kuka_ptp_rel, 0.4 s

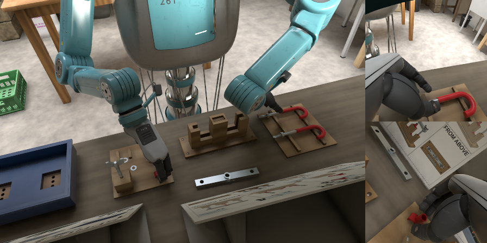R joints 24 23 -27 107 20 -76 16, 495 -163 35, 0 0 -100, 96 29 0, 27, tips 15 26 125, 21 68 126, 4 67 125. L joints 75 11 -101 71 87 -115 -94, 389 198 48, 13 71 -69, 98 2 21, 10, tips 15 -29 125, 15 -64 125, 6 -44 75. Torso joints 360. Base. Camera 856 -161 565, -68 12 -72, 24 97 -6

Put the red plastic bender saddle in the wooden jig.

R: GRIP(9.1)
R: SET_thumb({thumb_x 0.1, thumb_y 6.5, thumb_z 0.0})
R: SET_index({index_x 0.0, index_y -7.6, index_z 0.1})
R: SET_middle({middle_x 0.0, middle_y -6.6, middle_z 0.1})
L: GRIP(10.3)
